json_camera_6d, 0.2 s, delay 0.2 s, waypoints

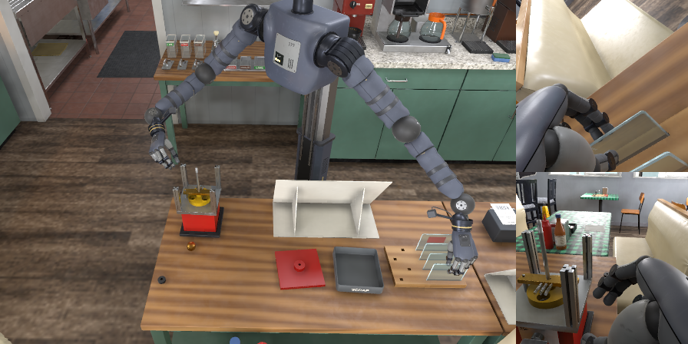R -335 -38 1576, 55 81 21, -23 39 -89, 41, tips 15 19 124, 24 75 125, 6 75 125, -10 40 66, -21 39 60. L 659 323 1356, -1 77 64, 1 -64 77, 16, tips 15 -32 125, 24 -63 126, 6 -63 126, -10 -40 66, -21 -39 60. Base. Camera 2000, 1 -76 -65
{"right": {"position": [-0.335, -0.038, 1.576], "rotation": [0.801, -0.444, -0.402, -0.232, 0.390, -0.891], "gripper": 0.041, "thumb": [0.015, 0.019, 0.124], "index": [0.024, 0.075, 0.125], "middle": [0.006, 0.075, 0.125], "ring": [-0.010, 0.040, 0.066], "little": [-0.021, 0.039, 0.060]}, "left": {"position": [0.659, 0.323, 1.356], "rotation": [-1.000, -0.016, 0.003, 0.012, -0.636, 0.771], "gripper": 0.016, "thumb": [0.015, -0.032, 0.125], "index": [0.024, -0.063, 0.126], "middle": [0.006, -0.063, 0.126], "ring": [-0.010, -0.040, 0.066], "little": [-0.021, -0.039, 0.060]}, "base": [0.000, 0.000, 0.000]}

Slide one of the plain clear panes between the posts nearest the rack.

{"right": {"position": [-0.335, -0.037, 1.576], "rotation": [0.801, -0.444, -0.402, -0.232, 0.390, -0.891], "gripper": 0.042, "thumb": [0.015, 0.018, 0.124], "index": [0.024, 0.075, 0.125], "middle": [0.006, 0.075, 0.125], "ring": [-0.010, 0.040, 0.066], "little": [-0.021, 0.039, 0.060]}, "left": {"position": [0.660, 0.323, 1.355], "rotation": [-1.000, -0.016, 0.001, 0.012, -0.646, 0.764], "gripper": 0.007, "thumb": [0.015, -0.037, 0.125], "index": [0.024, -0.056, 0.126], "middle": [0.006, -0.057, 0.126], "ring": [-0.010, -0.040, 0.065], "little": [-0.021, -0.039, 0.059]}, "base": [0.000, 0.000, 0.001]}
